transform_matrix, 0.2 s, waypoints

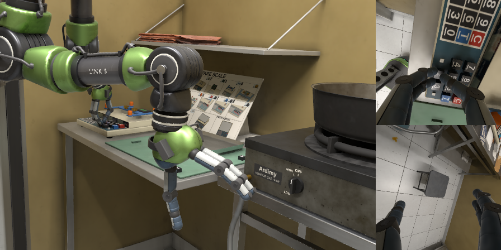R 334 -398 149, 48 -34 -81, 66 -47 59, 126, tips 0 -75 146, 12 74 147, -12 74 147. L 112 679 63, 0 0 -100, 79 62 0, 5, tips 0 11 144, 12 -10 146, -12 -12 146. Base. Camera 185 -1006 423, 17 96 -21, 99 -16 5
right matrix: 0.577 0.661 0.480 0.334 0.817 -0.468 -0.336 -0.398 0.002 0.586 -0.810 0.149; gripper: 0.126; thumb: 0.000 -0.075 0.146; index: 0.012 0.074 0.147; middle: -0.012 0.074 0.147
left matrix: -0.616 0.788 -0.001 0.112 0.788 0.616 -0.001 0.679 0.000 -0.001 -1.000 0.063; gripper: 0.005; thumb: 0.000 0.011 0.144; index: 0.012 -0.010 0.146; middle: -0.012 -0.012 0.146
base: 0.000 0.000 0.000

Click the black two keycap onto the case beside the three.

right matrix: 0.577 0.661 0.481 0.334 0.817 -0.468 -0.337 -0.396 0.002 0.587 -0.809 0.150
left matrix: -0.602 0.798 0.001 0.115 0.798 0.602 0.002 0.675 0.001 0.002 -1.000 0.074; gripper: 0.017; thumb: 0.000 0.020 0.145; index: 0.012 -0.019 0.146; middle: -0.012 -0.019 0.146
